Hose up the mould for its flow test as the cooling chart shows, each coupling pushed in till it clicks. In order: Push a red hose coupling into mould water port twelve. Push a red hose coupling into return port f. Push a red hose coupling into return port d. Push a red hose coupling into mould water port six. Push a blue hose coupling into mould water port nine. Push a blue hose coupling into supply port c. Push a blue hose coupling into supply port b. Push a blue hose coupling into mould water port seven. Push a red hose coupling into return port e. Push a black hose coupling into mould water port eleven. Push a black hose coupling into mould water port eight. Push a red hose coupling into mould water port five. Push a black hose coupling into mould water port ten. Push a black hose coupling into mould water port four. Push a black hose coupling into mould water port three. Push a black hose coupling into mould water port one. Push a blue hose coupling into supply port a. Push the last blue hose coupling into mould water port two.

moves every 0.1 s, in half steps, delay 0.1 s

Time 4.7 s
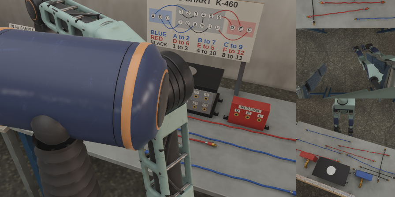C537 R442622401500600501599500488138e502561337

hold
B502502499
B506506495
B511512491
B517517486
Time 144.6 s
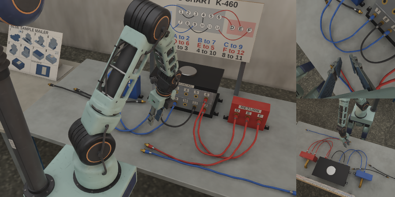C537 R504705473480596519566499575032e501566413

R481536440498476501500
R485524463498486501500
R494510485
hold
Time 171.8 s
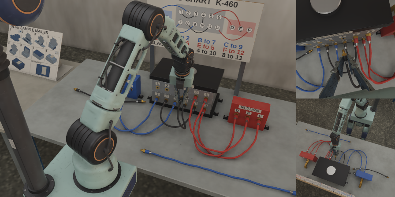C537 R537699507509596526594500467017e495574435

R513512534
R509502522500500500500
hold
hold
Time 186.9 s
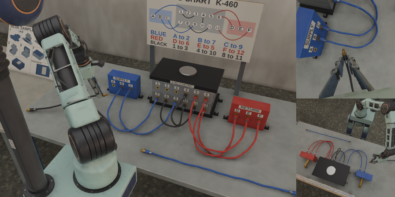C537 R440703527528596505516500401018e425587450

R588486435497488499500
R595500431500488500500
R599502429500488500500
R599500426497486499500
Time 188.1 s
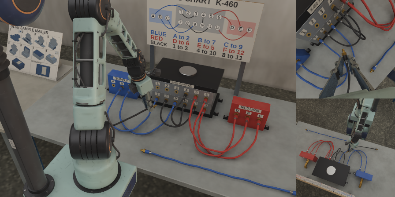C537 R504697498522596518564500423018e465564433

R595466557500444500500
R585482551500448500500
R575500545502452499500
R548528536503464501500
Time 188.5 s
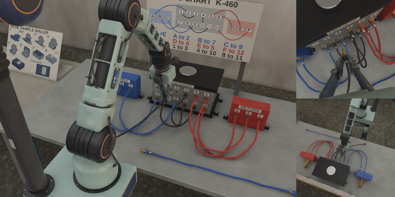C537 R522693509513596524588499453018e484569433

R525546532502478499500
R513538534502490499500
R509516536
R508502520
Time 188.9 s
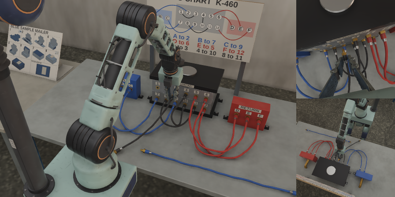C537 R527700517510596526593500463018e491576439

R504502507
hold
hold
hold
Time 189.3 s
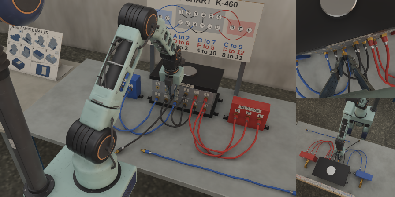C537 R527700517510596526593500463018e491576440

R504498507500498500500
R508500516
R510500520498498501500
R509500518
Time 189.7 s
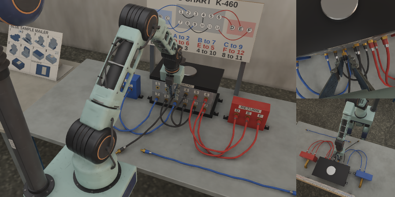C537 R529700520510596526593500464018e492578441

R505500511
hold
hold
hold
R506500515
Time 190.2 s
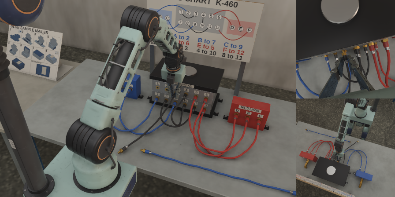C537 R529700521510596525593500464018e493579442

R512500528
R512500532
R513496534
R513496534
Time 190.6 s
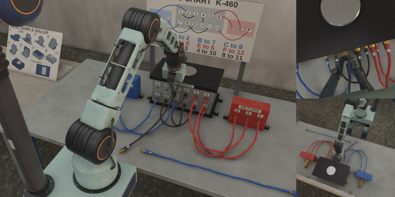C537 R530701523509597523593500464018e494582445

R509500522
R506502512
R502502504
R501502497
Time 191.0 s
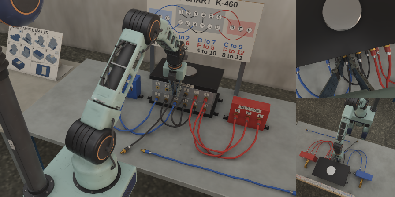C537 R531700525509597524593500464016e494582445

R498500492
R498500492
R498500492
hold
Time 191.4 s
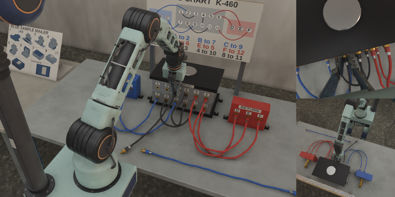C537 R531700525510596526593500464016e494581444

hold
R498500492500500500515
hold
hold
hold
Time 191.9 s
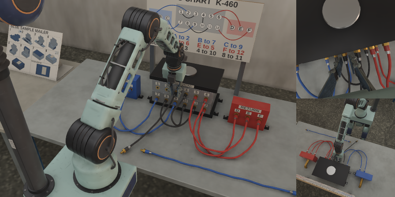C537 R531700524510596526593500464031e493580443

R497490495
R493468486
R485452476500492500500
R477450464500478500500
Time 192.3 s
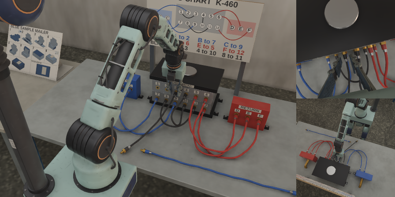C537 R529694521510596526594500466031e492576439

R470462459498464501500
R466482459498454501500
R464500460498448501500
R466504459500444500500
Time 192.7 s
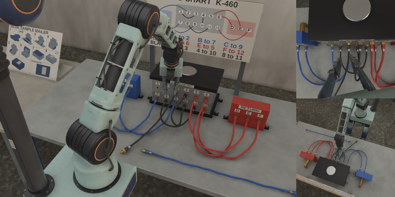C537 R522690512501596528600499498031e494570429

R464502456501444502500
R464500456499446503500
R464500456498444501500
R462498457498444501500
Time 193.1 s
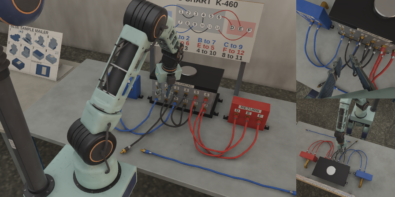C537 R514690503490596526592499539031e498568421

R462500457498446501500
R462502457500446500500
R462502457501444502500
R463502458499446503500
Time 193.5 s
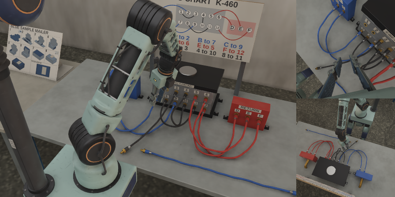C537 R506690493480596520569499573031e500567415

R463504458498446501500
R463504458498446501500
R464504456498444501500
R465504457500444500500
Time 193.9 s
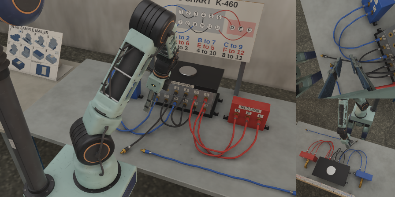C537 R498691484474596509534500594031e502567412

R463502458500444500500
R464498456498446501500
R464498456498446501500
R466500455500446500500
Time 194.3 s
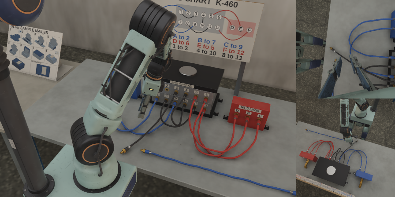C537 R490691475473596498492500600031e501566410

R462512452500446500500
R458534449498446501500
R457558452498452501500
R459576456498460501500
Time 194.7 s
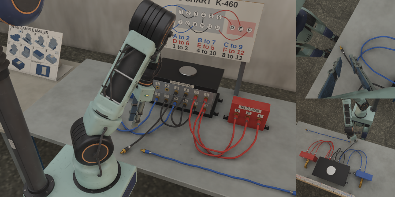C537 R482698464476596487454500589031e503567412

R465574462500468500500
R475558468500476500500
R487536480500486500500
R495514491
